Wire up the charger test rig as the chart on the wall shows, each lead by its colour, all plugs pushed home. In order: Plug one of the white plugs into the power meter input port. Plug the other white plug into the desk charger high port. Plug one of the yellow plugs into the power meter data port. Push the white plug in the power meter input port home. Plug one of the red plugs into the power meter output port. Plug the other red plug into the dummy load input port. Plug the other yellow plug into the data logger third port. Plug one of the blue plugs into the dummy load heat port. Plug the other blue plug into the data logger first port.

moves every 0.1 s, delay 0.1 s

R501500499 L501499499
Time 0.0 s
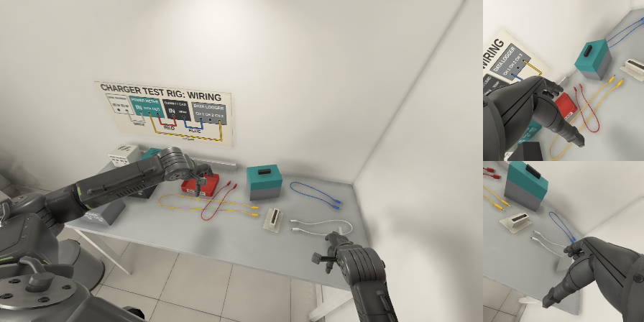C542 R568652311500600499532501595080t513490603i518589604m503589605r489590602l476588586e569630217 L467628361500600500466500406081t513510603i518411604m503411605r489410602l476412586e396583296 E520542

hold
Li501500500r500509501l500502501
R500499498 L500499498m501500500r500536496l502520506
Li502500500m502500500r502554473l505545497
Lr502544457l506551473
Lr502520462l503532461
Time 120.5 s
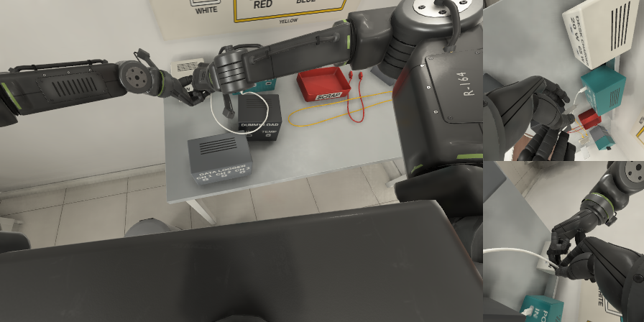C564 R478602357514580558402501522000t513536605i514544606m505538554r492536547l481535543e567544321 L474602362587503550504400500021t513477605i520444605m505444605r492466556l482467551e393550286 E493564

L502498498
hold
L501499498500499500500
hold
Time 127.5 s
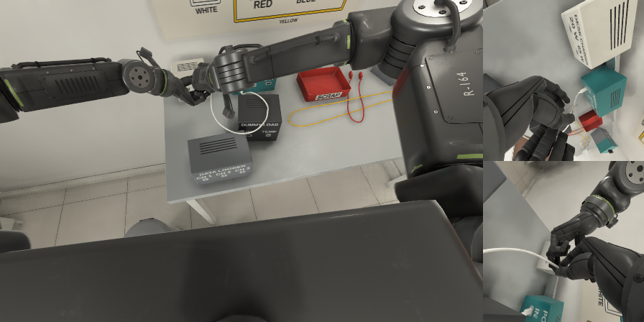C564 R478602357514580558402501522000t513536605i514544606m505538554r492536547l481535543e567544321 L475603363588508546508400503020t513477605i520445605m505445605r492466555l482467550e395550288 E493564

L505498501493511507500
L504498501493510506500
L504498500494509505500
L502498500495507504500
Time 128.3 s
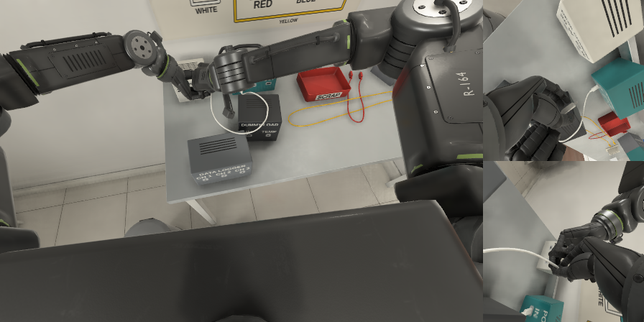C565 R478602357514580558402501522000t513536605i514544606m505538554r492536547l481535543e567544320 L476603363593523528520403512020t513477605i520445605m505445605r492466555l482467550e400550293 E493564

hold
Lt500494500i500505500m500505500
hold
Lt500494500i500505500m500505500
Lt500494500i500505500m500505500
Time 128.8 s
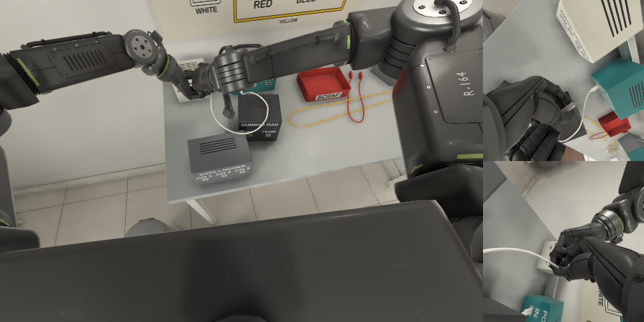C565 R478602357514580558402501522000t513536605i514544606m505538554r492536547l481535543e567544320 L476603363593523528520403512011t513472605i520449605m505449605r492466555l482467550e400550293 E493564

Lt500495500i500505500m500505500
Lt500497500i500506500m500505500
Lt500494498i499503499m500502499
Lt501486495i498505497m500504497r500500499l500500499
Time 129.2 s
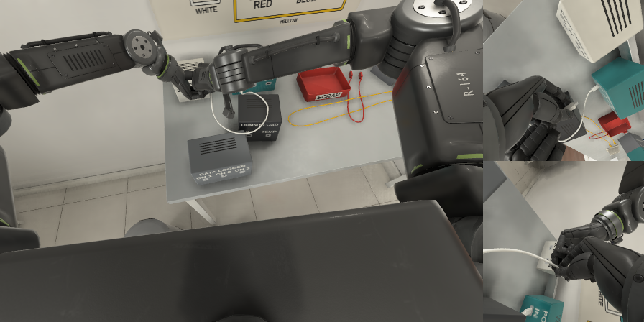C565 R478602357514580558402501522000t513536605i514544606m505538554r492536547l481535543e567544320 L476603363593523528520403512005t513471606i521453606m505453606r492466555l482467550e400550293 E493564

Lt502478491i498508496m500507495r500500497l500500498
Lt502477490i498511496m499509495l501500498
Li498511496l501500498
Lt502479491r500500498l501499498
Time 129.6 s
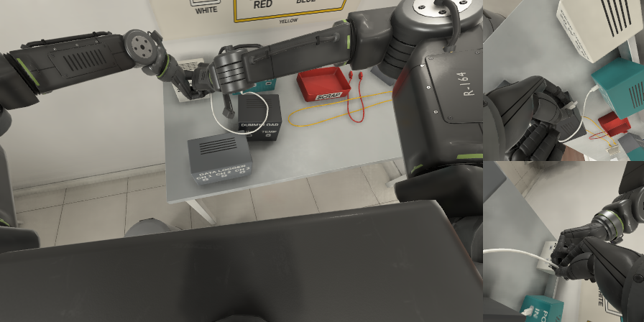C565 R478602357514580558402501522000t513536605i514544606m505538554r492536547l481535543e567544320 L476603363593523528520403512003t513468605i520452606m505453605r492467553l482467548e400550293 E493564

Lr500500498l500500498
Lr500500498l500500498
Rr500500501 Lr500500498l500500498
R502499499t500506498i501493497m500499502l501500501
R503499499t500497499i500502499m500500505r500499503l501499503 Lr499499498l500499498
Rt500491500i499508500m500501506r500498506l501498505
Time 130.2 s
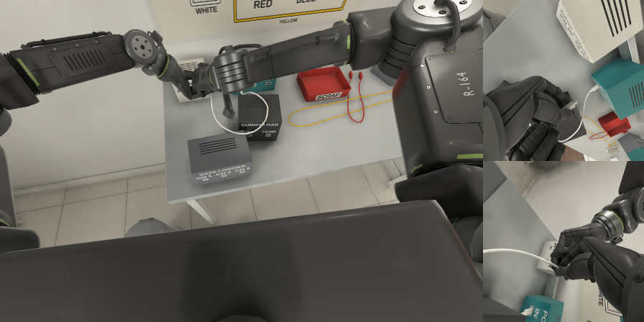C565 R478602357514580558402501522000t513536605i514544606m505538554r492536548l482534543e567544320 L476603363593523528520403512003t513468605i520452606m504453605r492467549l482467545e400550293 E493564

Rt500489499i499509500m500500505r500499504l500499505
Ri499508500m500500502
Rt500496500i499506500m500500501r500500502l500500502 Li498512495r500499499l500499500
Rt500499500i499506500m500500501
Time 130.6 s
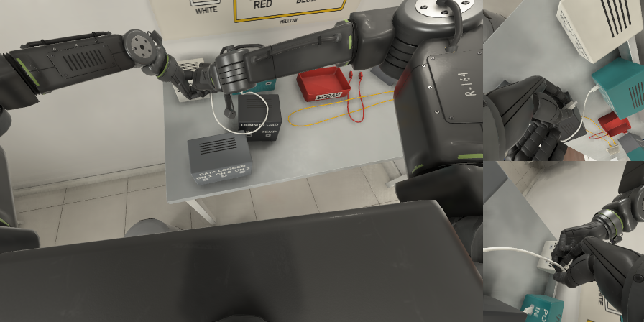C565 R479602357513580558402501522005t513526604i513551605m505538560r492534553l482533549e567544320 L476603363593523528520403512003t513468605i520452606m504453605r491466548l482466543e400550293 E493564

hold
Rm500499501r500500502l500500501
R499498498i499505501
R499496496
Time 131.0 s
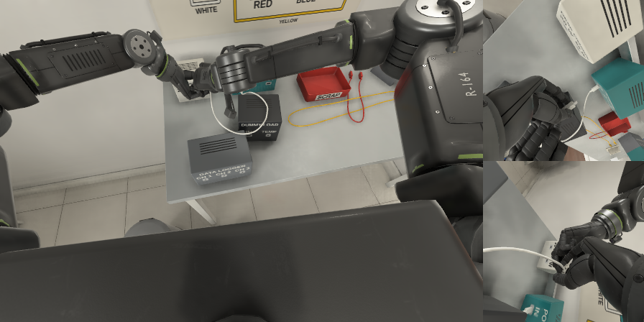C565 R479602357513580558402501522006t513526604i513552604m505537562r492534555l482533550e567544320 L476603363594522527520403512003t513468605i520452606m504453605r492465547l482465543e400550292 E493564

R499490493
R499483488
R505477485
R514473484i500500501
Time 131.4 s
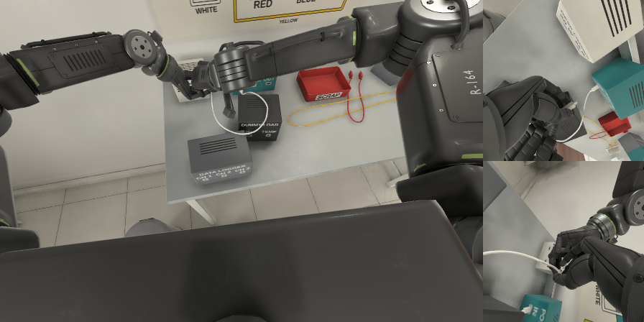C565 R478598354513580558402501522008t513526604i512556605m505537562r492534556l482533550e568542320 L476603363593522528520403512003t513468605i520453606m504453605r492465547l482465543e400550293 E493564

R527473487500501501500i500497500e528481490 L498497498
R539474492499501502500 L493493497
R550478500497502505500 L483483495
R556483509494504508500 L472471493
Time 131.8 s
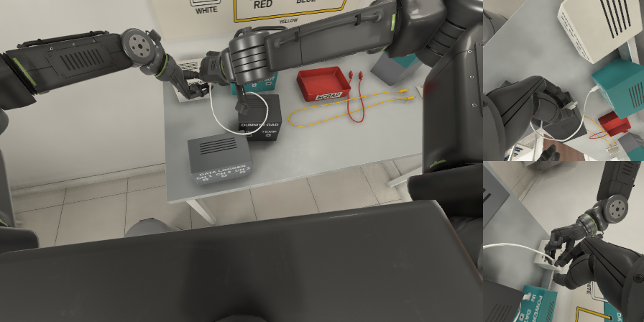C565 R488589351512581558403499522007t513526604i513554606m506537562r492534556l482533550e576536317 L475602363593523528520403512003t513468605i520453606m504453605r492465547l482465543e400550292 E493564

R559487517492506512500i500499500m500500501 L467458490502500500500e477481478
R559490523490507514500 L467449488504499499500e476477475
R560491525490508515500 L474441485507499498500
R559491526490508515500 L481437480509498498500t501479491m500508496r500499500
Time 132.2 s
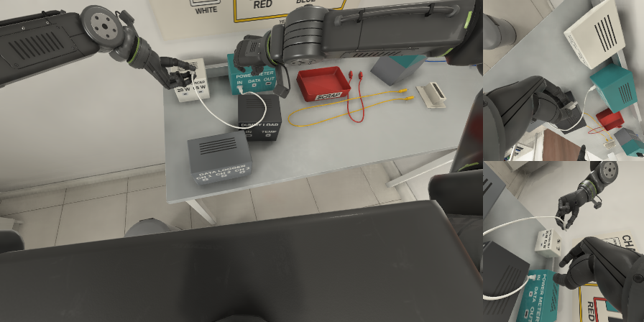C564 R507585357504587549405489529007t513526604i513553606m506537563r492534556l482533550e595536308 L464588360593521529519402509003t513468605i520453606m504453605r492465547l482465543e392544285 E493564

R556491525491508515500e534502469 L487435478511498497500
R549491522492507513500 L491434477512497497500
R538492517494505511500 L491434478512497497500
R527494512495504508500 L489434478512497497500
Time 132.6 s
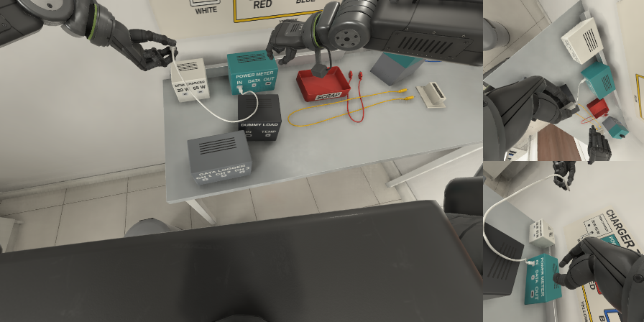C564 R524583365493592540411477539007t513526604i513553606m506537563r492534556l482533550e608538297 L460566353593515535517401498003t512468605i520453605m504452605r492464547l482465543e384537274 E493564

R516496507 L487439479512498497500
R508498503 L488446481511498497500e489490474
L491470488508499497500
L497503499502499497500
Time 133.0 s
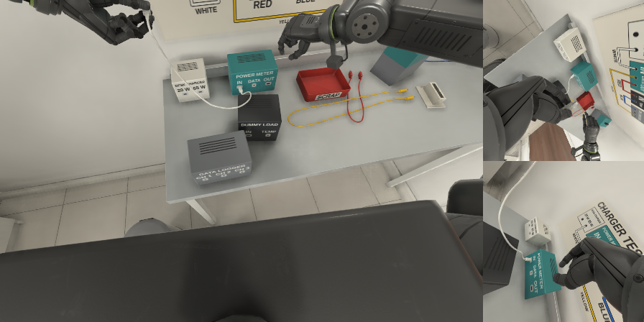C564 R530582368489592537413473542007t513526604i513553606m506537563r492534556l482533550e611539294 L456546347592507539514402485003t512468605i520453605m504452605r492464547l482465543e379533264 E493564

L500535510498500498500
L502556518495500498500
L502565520494500499500
L502567520494500499500
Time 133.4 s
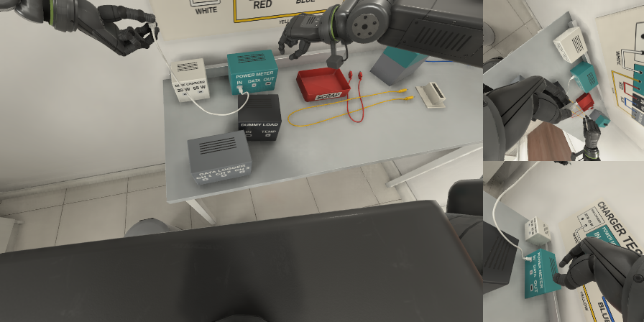C564 R530582368489592537413473542007t513526604i513553606m506537563r492534556l482533550e611539294 L455557351592505539511402487003t511468605i520453605m504452605r492464547l482465543e379536265 E493564

L502566518494500499500e509521521
L502566517494500499500e511522522
L502566517494499499500e513524523
L503566517494499499500e515526523
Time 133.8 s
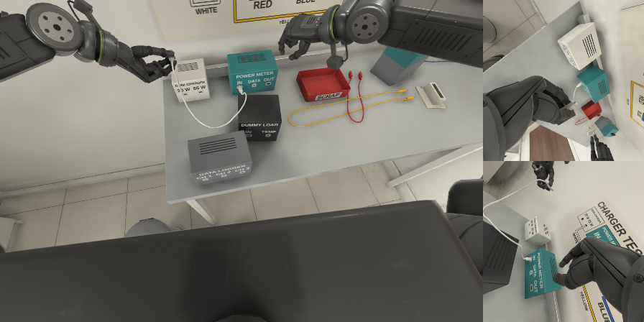C564 R530582368489592537413473542007t513526604i513553606m506537563r492534556l482533550e611539294 L456580357592507538510401494003t511468604i520453605m504452605r492464547l482465543e382543272 E493564

R498500500500500501500 L506564517495499500500e517529523
R494501500 L508559518t504479491e521530526
R486504503499501502500 L510554518498499500500e522529524
R477506508498502503500 L509549518
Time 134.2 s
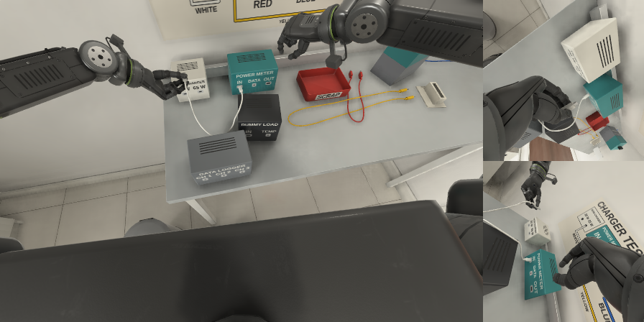C564 R529582368489592537413473542007t513526604i513553606m506537563r492534556l482533550e611539294 L458601364592508538509400499003t512468605i520453605m504452605r492464547l482465543e387552280 E493564

R465508513497502504500 L509546518
R455510516497503505500 L509545517
R447512517497503506500e460502535 L508542515
R445513518497503507500 L506537512
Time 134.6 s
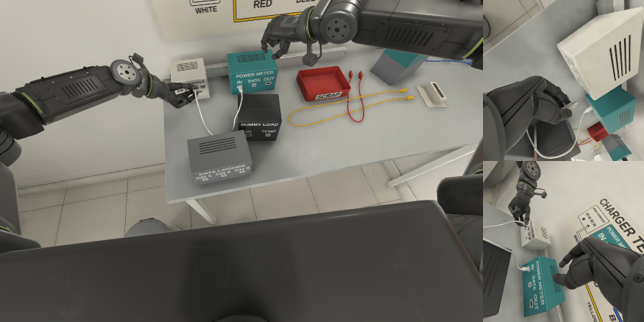C564 R517585372486593533416471545007t513526604i513553606m506537563r492534556l482533550e604539301 L461617370592508538509400500003t512468605i520453605m504452605r492464547l482465543e394562286 E493564

R444513519496503507500 L503530509
R444514521496503507500 L500524506
R443514520497503507500 L499518504
R443515519497503507500 L499513502
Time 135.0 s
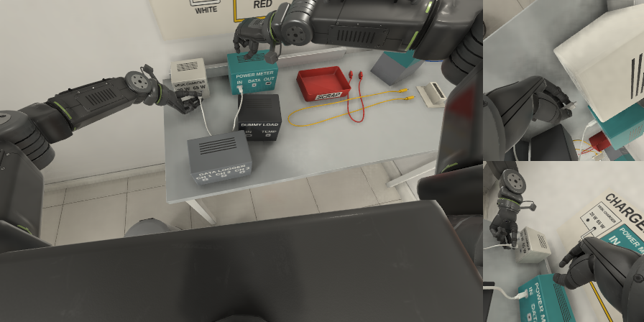C565 R498590379480593529420467550007t513526604i513553606m506537563r492534556l482533550e589541312 L462627373592508539509400500003t512468605i520453605m504452605r492464547l482465543e401570289 E493564

R444514517497503507500e447516520 L500507501500500500500
R444513517497504507500
R448514516497504506500
R454518514498503505500
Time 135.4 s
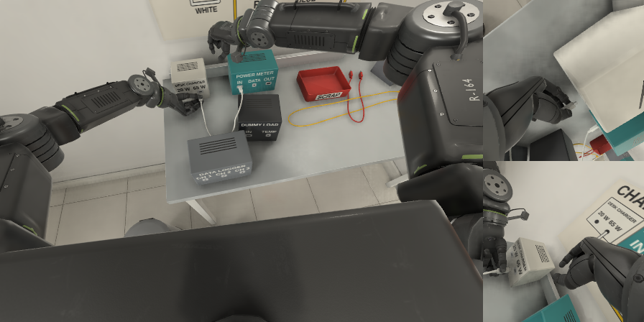C565 R479595385474593526424464554007t513526604i513553606m506537563r492534556l482533550e571547319 L462630374592508539509400500003t512468605i520453605m504452605r492464547l482465543e403573290 E493564

R463523510499502504500
R471528506
R478531502500501502500
R482533499
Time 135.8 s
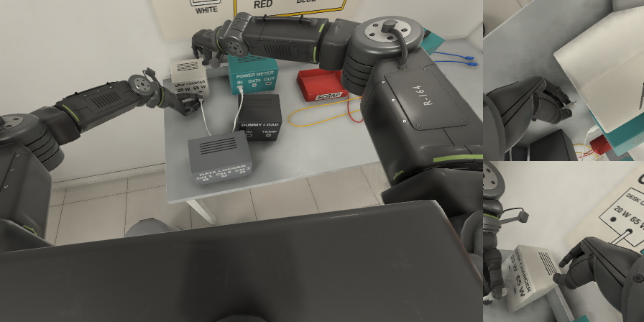C565 R466603389470592524427462556007t513526604i513553606m506537563r492534556l482533550e556553322 L462630374592508539509400500003t512468605i520453605m504452605r492464547l482465543e403573290 E493564

R487529498
R492522497
R497514498
R500508498
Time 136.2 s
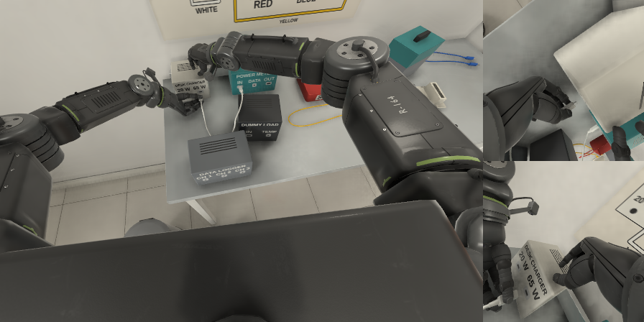C565 R462613389470592524427461557006t513526604i513553606m506537563r492534556l482533550e549560321 L462630374592508539509400500003t512468605i520453605m504452605r492464547l482465543e403573290 E493564

R501507498
Rt500497501
hold
Rt500495502 Lt505479491i497512495
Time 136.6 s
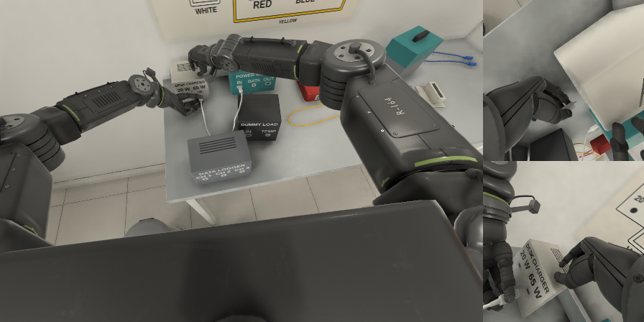C564 R462613390469592524427461557003t513529603i513553606m506537563r492534556l482533550e548561322 L462630375592508539509400500003t512468605i520453605m504452605r492464547l482465543e403573291 E493564

hold
Rt500494502
Rt500493502
Rt499492502
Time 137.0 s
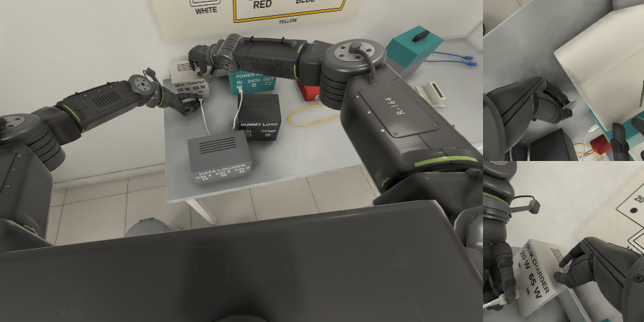C564 R462613390470592524427461557003t513529604i513553606m506537563r492534556l482533550e548561322 L462630375592508539509400500003t513468605i518452605m504453605r492464547l482465543e403573291 E493564

L499501500
Rt499491502 L498501501
hold
Rt500490503 Lt503479491
L500500500
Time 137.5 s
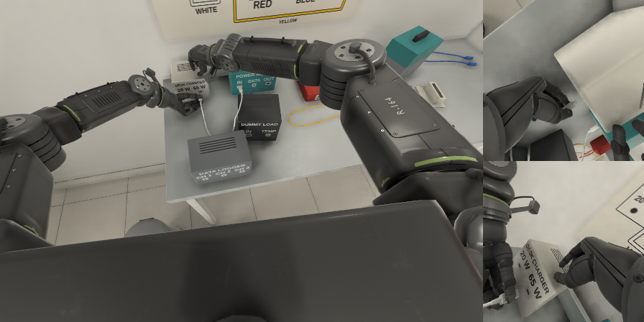C564 R462613390470592524427461557004t513528604i513553606m506537563r492534556l482533550e548561322 L461630375592508539509400500003t513468605i518452605m504453605r492464547l482465543e403573291 E493564

Rt500489502
hold
Rt500488502
Rt500488502 L501500502501500500500
R500508499t500487502e497501499 L501500505502499500500
R500509499 L502501507503499500500
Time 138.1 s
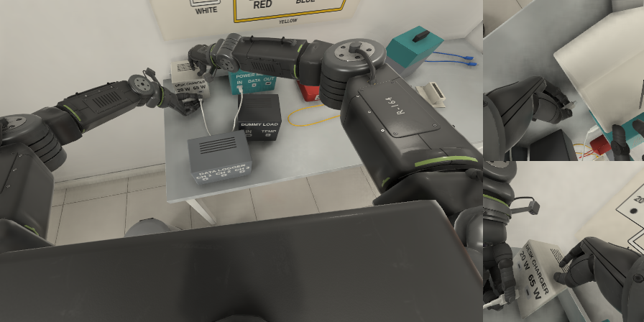C564 R461613390469592524428461557004t512528604i513553606m506537563r492534556l482533550e548561322 L462630375592508539509400499003t512468605i518452605m504453605r492464547l482465543e404574291 E493564

R500510499t500486502 L502501507503499499500
Rt500485502 Lt502480491
hold
Rt500484502
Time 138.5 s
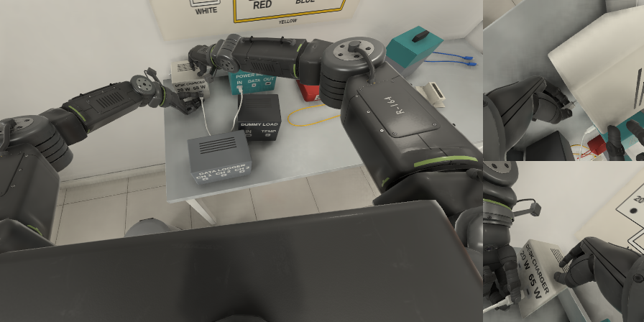C564 R461613390469592524428461557004t513529604i513553606m506537563r492534556l482533550e548561322 L462630377592506540508400497003t512468604i518452605m504453605r492464547l482465543e405575292 E493564

Rt500483502
hold
Rt500482502
L500500501499500500500
Rt500481503 L499500502497500500500
L499500503496500499500
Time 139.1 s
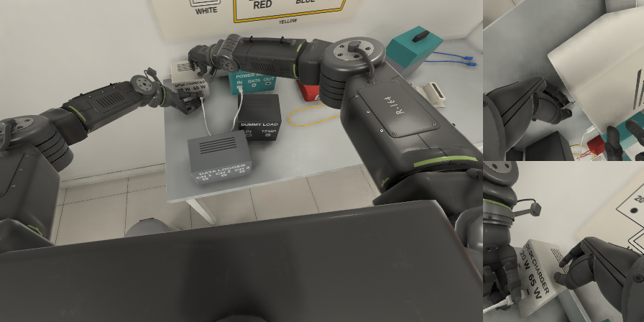C564 R461613390469592524428461557004t512528603i513553606m506537563r492534556l482533550e548561322 L462630377592506540508400497003t512468604i518452605m504453605r492464547l482465543e405575292 E493564

Rt501480503 L499500503
L499500504
Rt501479503 L499500503
hold
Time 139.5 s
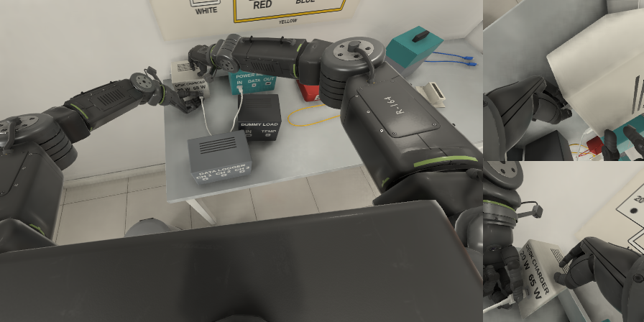C564 R461613390469592524428461557004t512528604i513553606m506537563r492534556l482533550e548561322 L462631378592507539507400500003t512468604i518452605m504453605r492464547l482465543e407575293 E493564

Rt501478503
Rt501478502
hold
R500510499
Rt501478502
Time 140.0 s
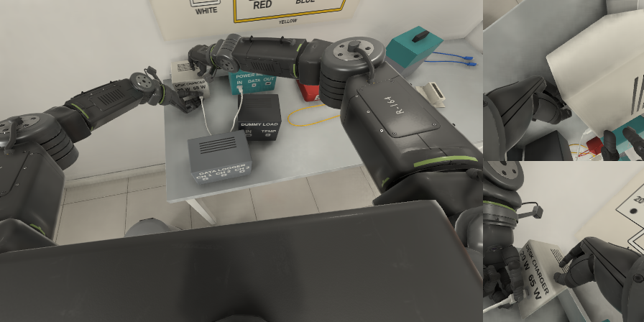C564 R461613390469592524428461557005t512528604i513553606m506537563r492534556l482533550e548561322 L462631379592507539507400500003t511468604i518453605m504453605r492464547l482465543e407575293 E493564

Rt502477502
hold
R500511499 L499500502
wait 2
L500500503
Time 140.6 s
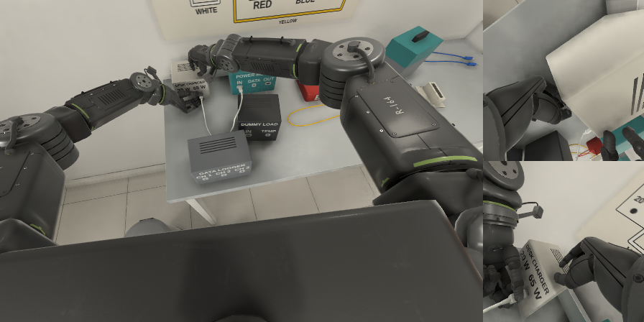C564 R461613390469592524428461557004t512528604i513553606m506537563r492534556l482533550e547561322 L462631379592507539507400500003t511468604i518453605m504453605r492464547l482465543e407575293 E493564

R500511499t502476502
hold
Rt503476502
hold
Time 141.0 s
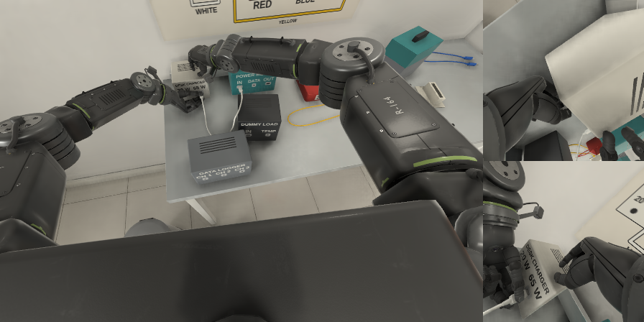C564 R461613390469592524428461557004t512528603i513553606m506537563r492534556l482533550e547561322 L462631379592507539507400501003t511468604i518453605m504453605r492464547l482465543e408575294 E493564

Rt503475503
hold
Lt505472486i499517492m500513494
L499500503t506471485i498518491m500514493
R500512499t503474502 L499501504t506470485
Lt506470484i501518491
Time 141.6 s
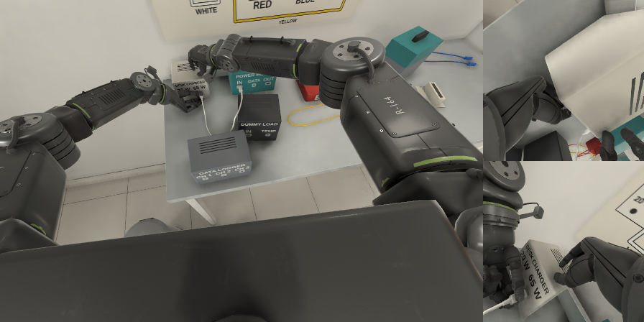C564 R461613390469592524428461557004t512528604i513553606m506537563r492534556l482533550e547561322 L462631379592507540507400500002t510468604i515453605m502453605r492464547l482465543e408575294 E493564

Rt504474501 L499501504i497516492
hold
Rt504473501
hold
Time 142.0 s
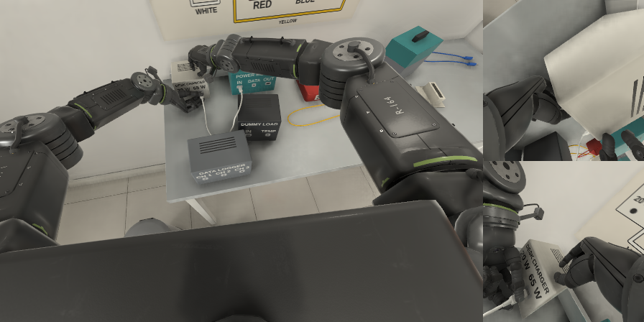C564 R461613390469592524428461557004t513528603i513553606m506537563r492534556l482533550e547561322 L462631380592507539507400501002t510468604i523455605m502453605r492464547l482465543e409576294 E493564

Lt508469484i493514493m502514492
hold
hold
Rt504473503 L499499502500500500500t510470484i497517492
